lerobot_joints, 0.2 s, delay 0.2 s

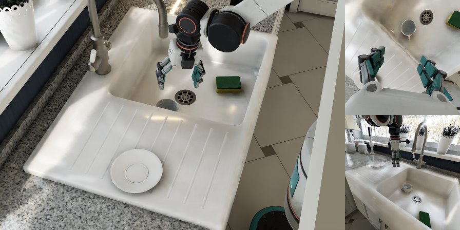R joints 8 18 140 0 80 52, 548 -68 992, 17 -2 -98, -85 -51 -14, 98. Torso joints 130. Camera 240 847 1948, 22 -62 -76, -95 -33 -1
{"j1.pos": 7.6, "j2.pos": 17.7, "j3.pos": 139.6, "j4.pos": 0.1, "j5.pos": 79.8, "j6.pos": 51.6, "grip.pos": 81, "t1.pos": 130.0}

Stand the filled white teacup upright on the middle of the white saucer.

{"j1.pos": 14.3, "j2.pos": 25.1, "j3.pos": 147.5, "j4.pos": 1.1, "j5.pos": 84.6, "j6.pos": 33.0, "grip.pos": 88, "t1.pos": 130.0}
